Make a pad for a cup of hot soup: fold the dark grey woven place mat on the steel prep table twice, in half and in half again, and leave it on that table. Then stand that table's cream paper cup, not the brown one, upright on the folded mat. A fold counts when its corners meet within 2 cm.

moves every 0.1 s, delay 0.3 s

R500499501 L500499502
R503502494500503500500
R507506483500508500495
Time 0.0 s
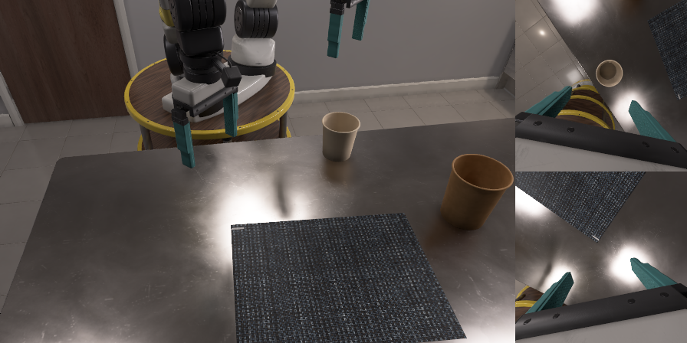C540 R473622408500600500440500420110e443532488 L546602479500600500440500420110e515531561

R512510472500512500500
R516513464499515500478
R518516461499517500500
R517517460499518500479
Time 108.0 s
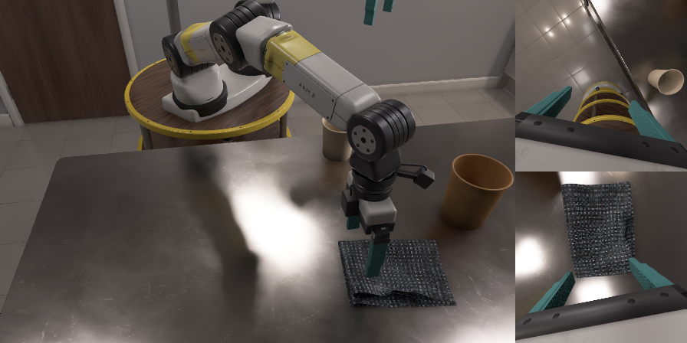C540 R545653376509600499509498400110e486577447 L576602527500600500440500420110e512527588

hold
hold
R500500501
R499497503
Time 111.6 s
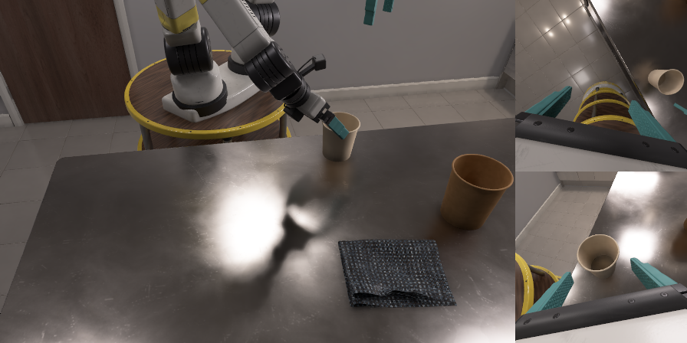C540 R538643462554574540559500420110e447537477 L576602527500600500440500420110e512527588

R517523515
R518523514
R516522513
R514519512
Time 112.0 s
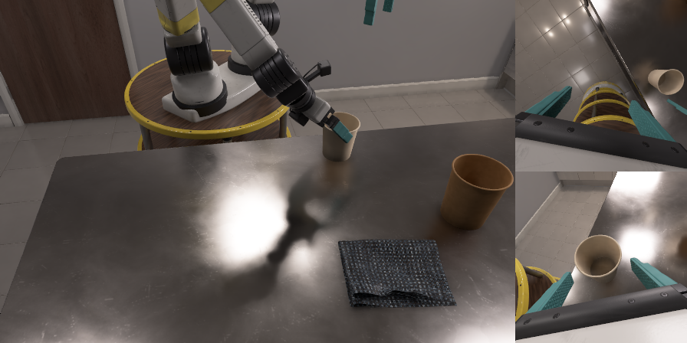C540 R543650466554574540560500420110e451541471 L576602527500600500440500420110e512527588

R512516510
R509512508
R506508506
R502504503
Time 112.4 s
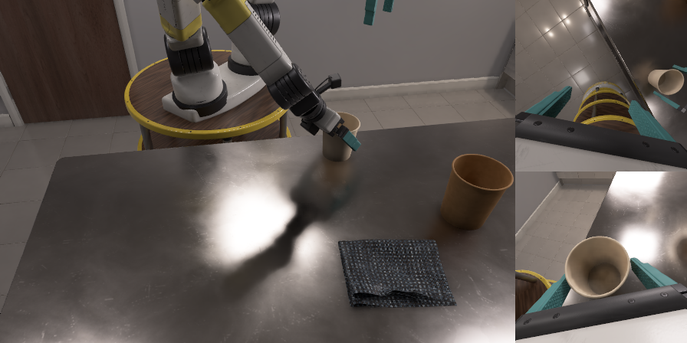C540 R550660471554574540560500420110e456547464 L576602527500600500440500420110e512527588

R500501501
hold
R500499501500499499466
hold
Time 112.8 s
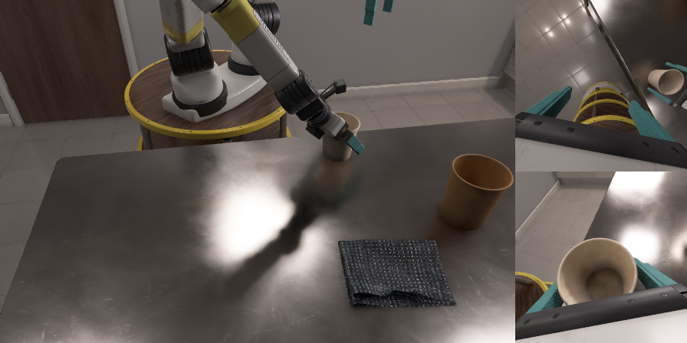C540 R553663473554574540560500420110e457549462 L576602527500600500440500420110e512527588

R499499501500500500500
hold
hold
hold
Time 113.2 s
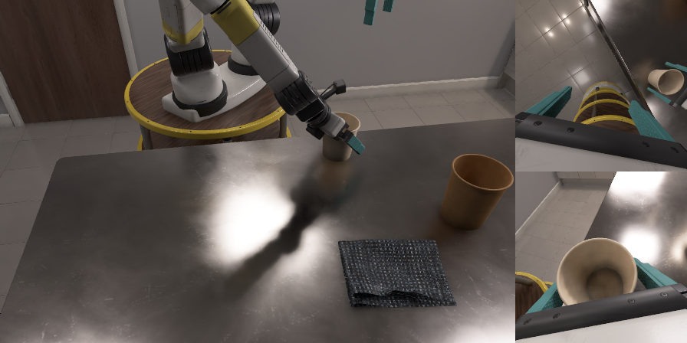C540 R553663473554574540560500420110e457549462 L576602527500600500440500420110e512527588

hold
hold
hold
hold
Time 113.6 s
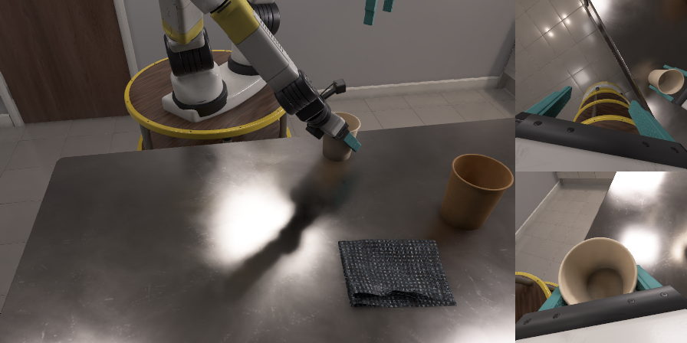C540 R553663473554574540560500420083e457549462 L576602527500600500440500420110e512527588

hold
R500489498
R501478493500501500496
R504473481500504500500
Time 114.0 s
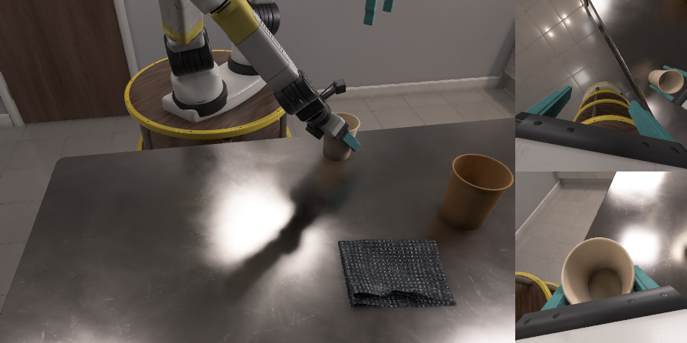C540 R553663473554574540560500420079e457549462 L576602527500600500440500420110e512527588

R507473469500506500500
R509477459500508500500
R510482453500509500500
R511487449500509500500
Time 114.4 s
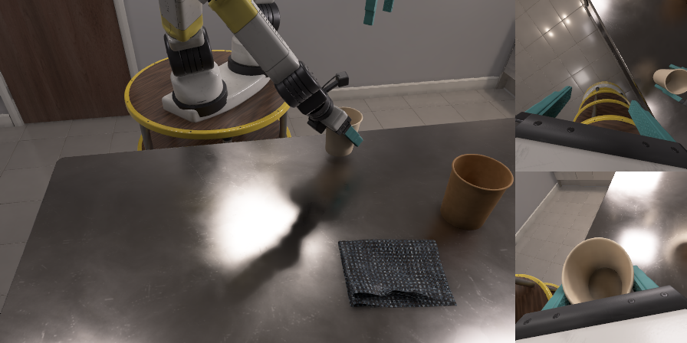C540 R554654466555574538557500418078e456544467 L576602527500600500440500420110e512527588

R511490447500510500500
R511492447500510499500
R511494447499510499500
R511495446499510500500
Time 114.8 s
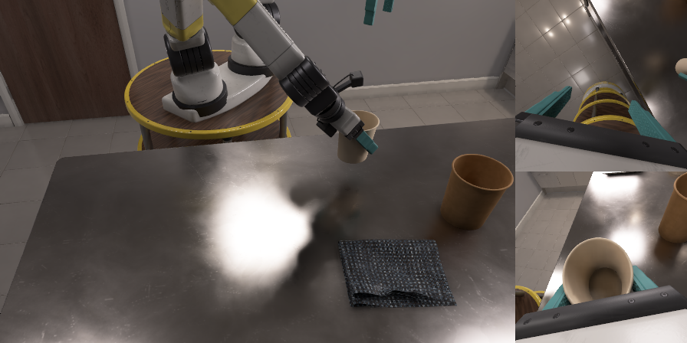C540 R559647445559574531545501411077e458547464 L576602527500600500440500420110e512527588

R511496447500510500500
R511498447500510500500
R511499447499510500500
R511499447499509499500
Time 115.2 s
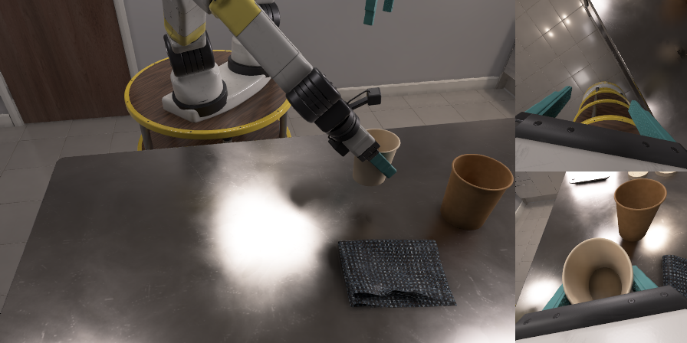C540 R565645418564574521530501405077e463554457 L576602527500600500440500420110e512527588

R511501447499510499500
R510503448499510500496
R511505452499509500509
R509509456499506499500
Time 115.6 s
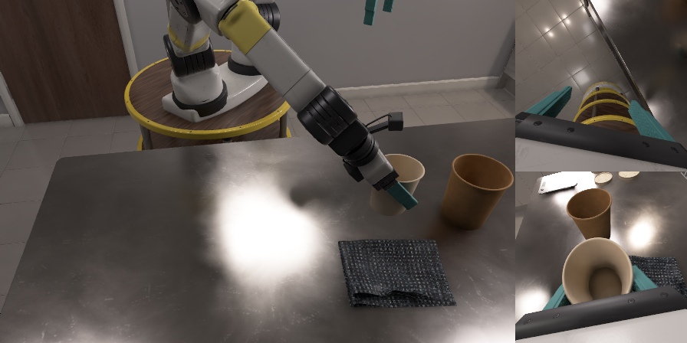C540 R569645397566574513518501402077e470565449 L576602527500600500440500420110e512527588

R508513463499504499500
R505515475500502500490
R503515488
R501509496
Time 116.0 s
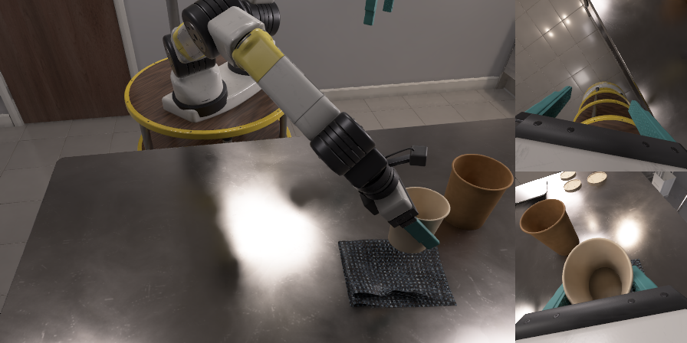C540 R574648376567574505508500400076e479581442 L576602527500600500440500420110e512527588

R500502500499500499509
hold
hold
hold
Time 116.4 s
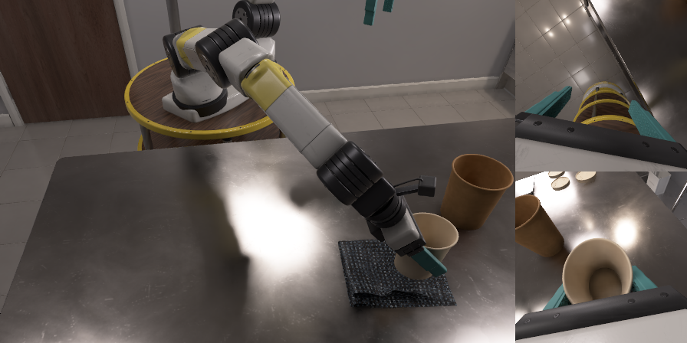C540 R575654371567574505507500400073e481587440 L576602527500600500440500420110e512527588

hold
R500502502500500498500
R500505502500500496500
R499508501500500495500
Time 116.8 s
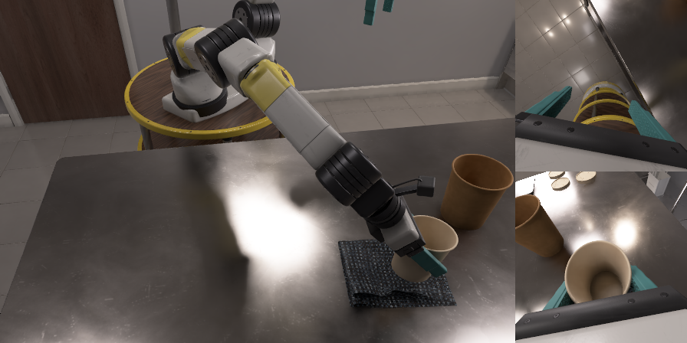C540 R575654371567574504507500400077e481587440 L576602527500600500440500420110e512527588

R500508501500500495500
R500508502500500496500
R500507502500500497500
R500506502
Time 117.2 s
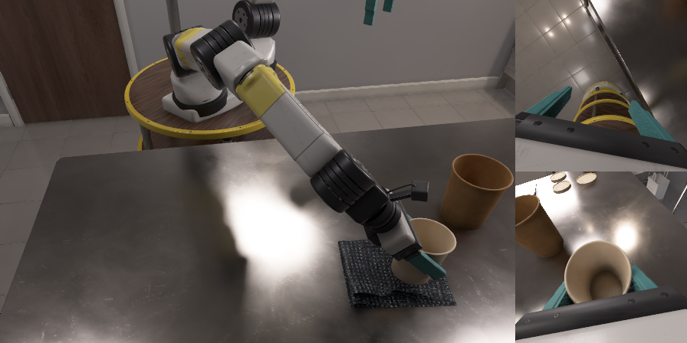C540 R576657371571570505507500400077e477588438 L576602527500600500440500420110e512527588

R500504501500500499500
R499501501
hold
hold
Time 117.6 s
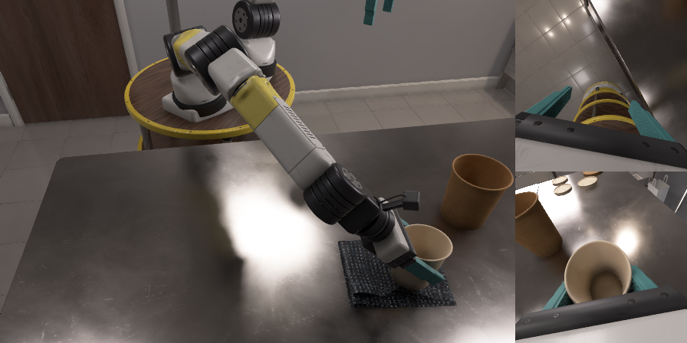C540 R576660371574567505507500400077e476590437 L576602527500600500440500420110e512527588

hold
R500500501500500500533
hold
hold
R499499502
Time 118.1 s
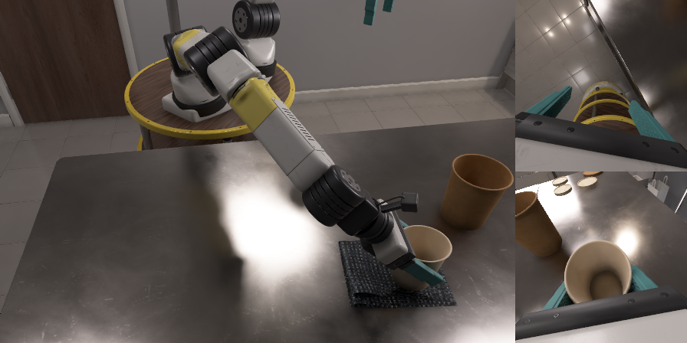C540 R576660371574567505507500400077e476590437 L576602527500600500440500420110e512527588

hold
hold
R496495501
R490490501
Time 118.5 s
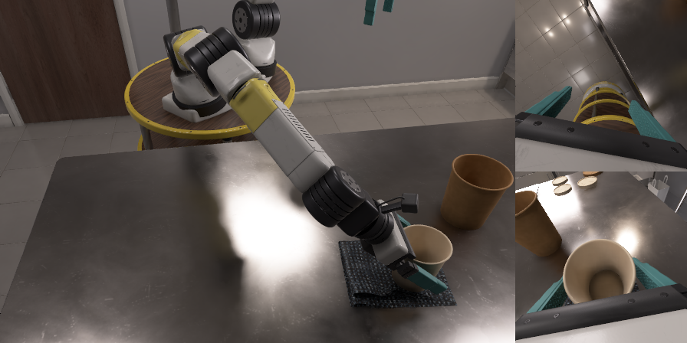C540 R576660371574567505507500400110e476590437 L576602527500600500440500420110e512527588

R483482501
R477476501
R473470499
R472466499
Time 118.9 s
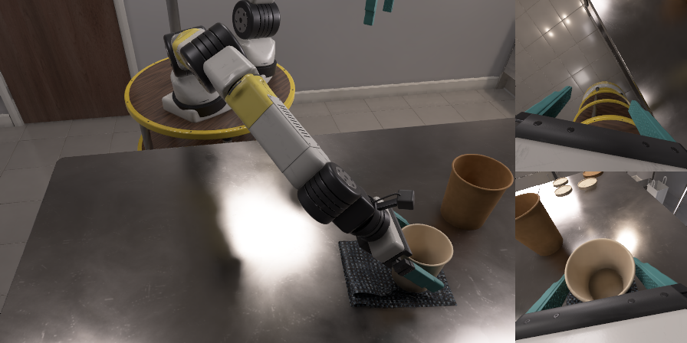C540 R571655370574567505506500400110e473586437 L576602527500600500440500420110e512527588

R473463500
R475460501
R478461501
R484467501
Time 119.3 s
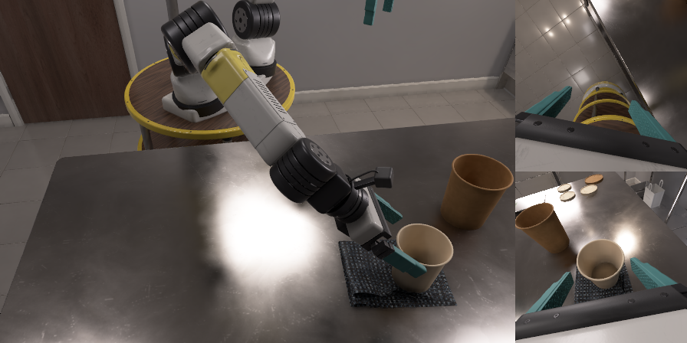C540 R560642370574567504506500400110e465576440 L576602527500600500440500420110e512527588

R490478501
R496490501
hold
hold
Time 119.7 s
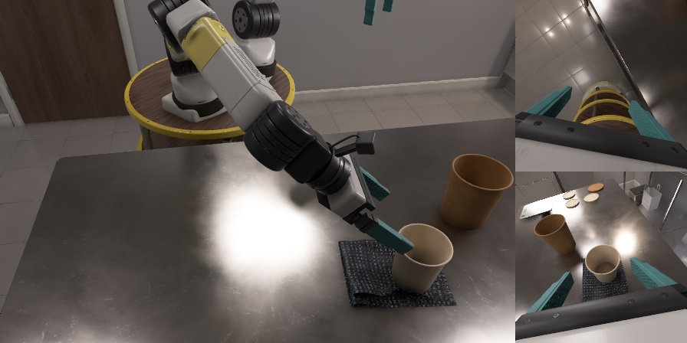C540 R553629369574567505506500400110e461570443 L576602527500600500440500420110e512527588

hold
hold
hold
R500498503
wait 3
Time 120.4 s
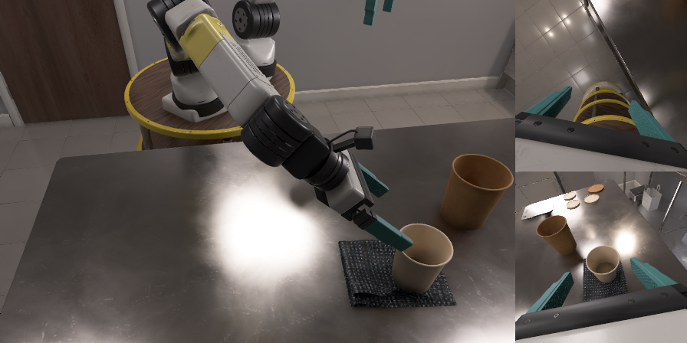C540 R553628369574567505507500400110e461570443 L576602527500600500440500420110e512527588

hold
hold
hold
hold
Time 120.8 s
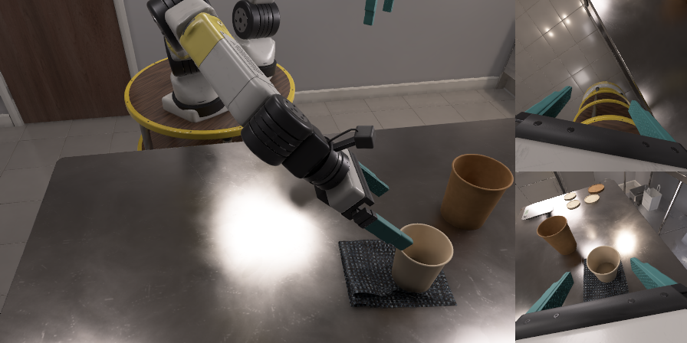C540 R553628369574567505507500400110e461570443 L576602527500600500440500420110e512527588

hold
hold
hold
hold
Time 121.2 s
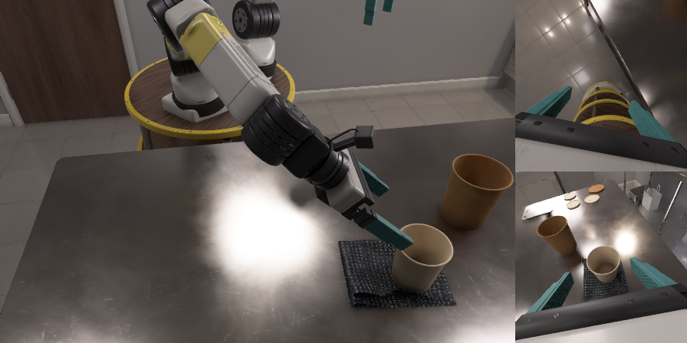C540 R553628369574567505507500400110e461570443 L576602527500600500440500420110e512527588

done
